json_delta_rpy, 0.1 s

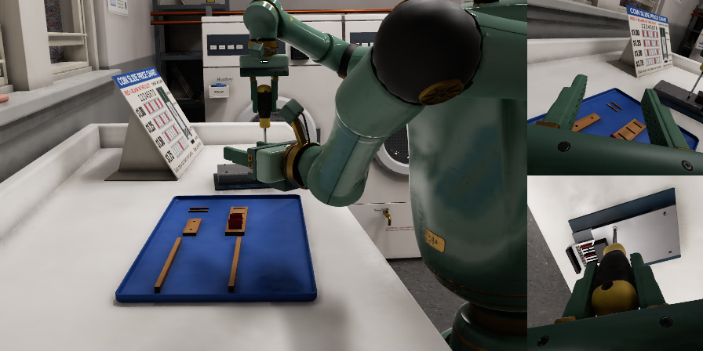R 330 -473 192, 0 0 -100, 98 -19 0, 33. L 457 -98 170, 42 -91 0, -91 -42 0, 58. Base. Camera 646 770 355, -23 -94 -25, -97 25 -2

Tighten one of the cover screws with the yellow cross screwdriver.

{"right": {"grip": 0.00}}
